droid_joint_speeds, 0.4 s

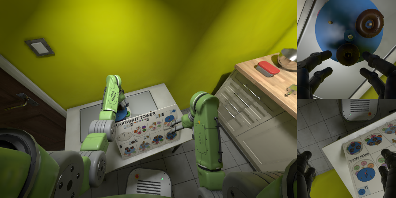R joints -5 -59 93 83 109 160 24, 348 -172 281, 0 0 -100, 0 100 0, 126, tips 18 -74 147, 18 74 147, -18 74 147, -18 -74 147. L joints 7 14 35 46 141 116 10, 576 258 120, 0 0 -100, 57 82 1, 56, tips 18 36 146, 18 -36 146, -18 -36 146, -18 35 147. Torso joints 845. Base. Camera 105 7 882, 58 5 -81, 8 -100 0

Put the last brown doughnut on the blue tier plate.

[0.00, -0.01, 0.00, 0.01, 0.00, 0.00, 0.00, 0.00, 0.000, 0.000, 0.000, 0.000, 0.000, 0.000, 0.000, 0.000, 0.000, 0.000, 0.000, 0.000, -0.23, 0.11, -0.07, 0.02, -0.07, 0.12, 0.70, 0.56, 0.000, 0.000, 0.000, 0.000, 0.000, 0.000, 0.000, 0.000, 0.000, 0.000, 0.000, 0.000, 0.000, 0.000, 0.000, 0.000]
